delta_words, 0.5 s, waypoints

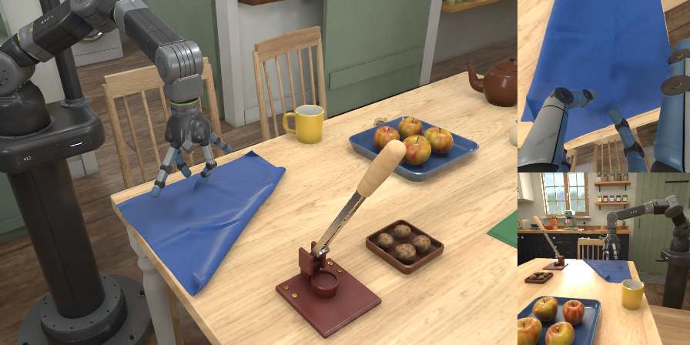R -161 521 872, 1 100 0, -79 1 61, 30, tips 0 -23 146, 113 0 131, 0 23 147, -113 0 131. Camera 603, -2 51 86, 100 4 0

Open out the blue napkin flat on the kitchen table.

R left 10 down 23 away 97 ccw 17 tipleft 1t500500500i503500498m500500499r498500498
